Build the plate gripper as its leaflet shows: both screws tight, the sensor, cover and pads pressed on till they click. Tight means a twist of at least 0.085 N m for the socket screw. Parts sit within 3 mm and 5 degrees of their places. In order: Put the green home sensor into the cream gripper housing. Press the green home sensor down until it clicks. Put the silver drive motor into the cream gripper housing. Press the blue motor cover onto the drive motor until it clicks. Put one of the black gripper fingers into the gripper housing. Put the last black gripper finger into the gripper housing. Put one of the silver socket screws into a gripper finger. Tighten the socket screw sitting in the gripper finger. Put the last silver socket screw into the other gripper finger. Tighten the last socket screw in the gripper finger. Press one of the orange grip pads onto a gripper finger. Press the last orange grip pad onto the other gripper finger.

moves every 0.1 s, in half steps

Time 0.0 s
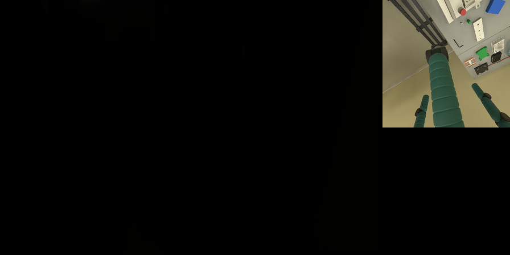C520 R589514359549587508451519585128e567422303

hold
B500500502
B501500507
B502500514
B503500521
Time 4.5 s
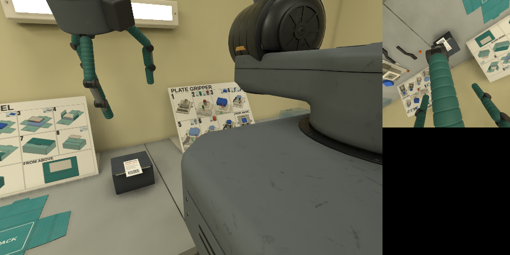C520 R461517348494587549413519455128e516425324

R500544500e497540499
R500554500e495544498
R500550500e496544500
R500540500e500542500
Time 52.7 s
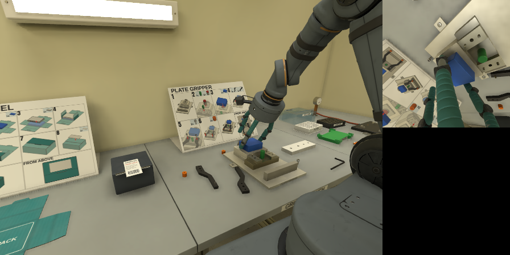C520 R553576418480588544536548420086e576476340

hold
hold
hold
R500478500
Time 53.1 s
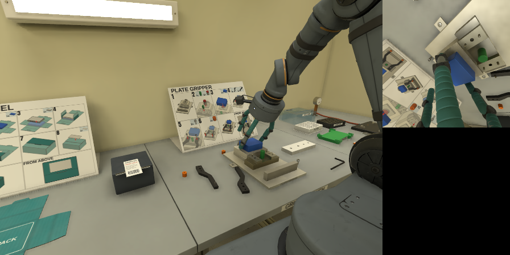C520 R553576418480588543536548420093e576476340

R499458494501498497500
R489458472506486484500
R478474446509470473462
R468488429510452471500
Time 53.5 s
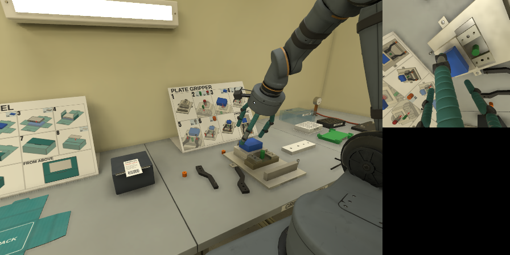C520 R551569413484588545549547426093e575472331

R465496417509438473500
R462504412510426471500
R460508413509418469500
R458514413501414466500
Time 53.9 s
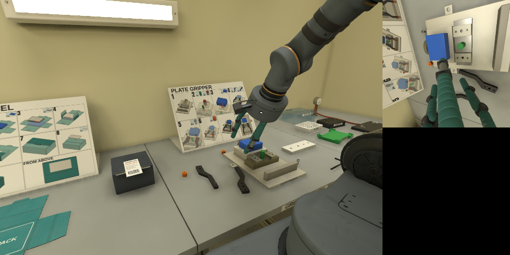C520 R543569395481588544587536466064e578470318

R463524414492410464500
R467536418476410460500
R472544427464414457500
R479548448461424461500
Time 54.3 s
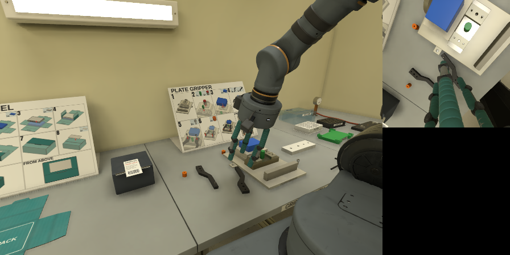C520 R537574379484596525598511518055e574471323

R489548468467434467500e437520581
R496540482477452480500
R500528491489472492500
R500516496496486497500
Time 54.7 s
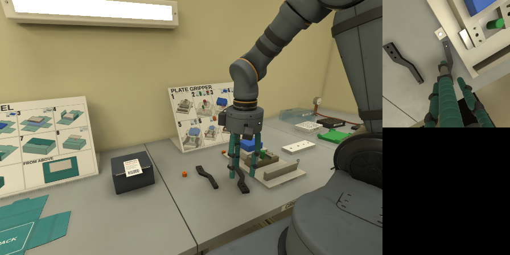C520 R535583373499600501582500558055e564474335

hold
R500502500
hold
hold
